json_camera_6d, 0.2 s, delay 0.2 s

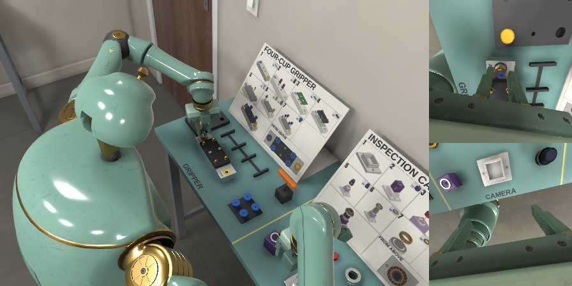R 185 294 863, -1 68 73, 50 64 -59, 110. L -38 -43 1354, 1 68 73, 97 -19 17, 27. Base. Camera 1828, 0 -68 -73
{"right": {"position": [0.185, 0.294, 0.863], "rotation": [0.866, -0.357, 0.350, 0.500, 0.636, -0.588], "gripper": 0.110}, "left": {"position": [-0.038, -0.043, 1.354], "rotation": [-0.254, -0.709, 0.658, 0.967, -0.191, 0.167], "gripper": 0.027}, "base": [0.000, 0.000, 0.000]}

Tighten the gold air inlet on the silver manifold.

{"right": {"position": [0.185, 0.294, 0.863], "rotation": [0.866, -0.357, 0.350, 0.500, 0.636, -0.588], "gripper": 0.110}, "left": {"position": [-0.038, -0.043, 1.354], "rotation": [-0.936, -0.255, 0.243, 0.352, -0.691, 0.631], "gripper": 0.026}, "base": [0.000, 0.000, 0.000]}
